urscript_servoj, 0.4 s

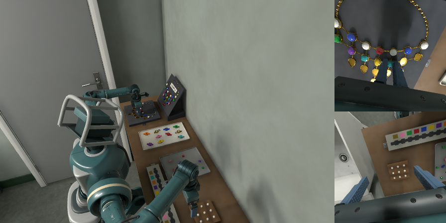R joints -10 123 30 112 -53 92 -145, 353 -326 237, 0 0 -100, 0 100 0, 110. L joints 72 100 -76 99 -87 86 -1, 318 563 40, 1 0 -100, 1 -100 0, 14. Torso joints 256. Base. Camera 157 -792 1124, 21 75 -63, 95 -31 -5
servoj([-0.1722, 2.1514, 0.5154, 1.9612, -0.9297, 1.6024, -2.5368]) # right
rq_move(0) # right
servoj([1.2641, 1.7476, -1.3258, 1.7216, -1.5233, 1.4975, -0.0106]) # left
rq_move(223) # left
set_torso([0.256])
set_base([0.000, 0.000, 0.0000])

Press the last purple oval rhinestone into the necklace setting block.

servoj([1.2625, 1.7476, -1.3278, 1.7223, -1.5234, 1.4942, -0.0101]) # left
rq_move(190) # left
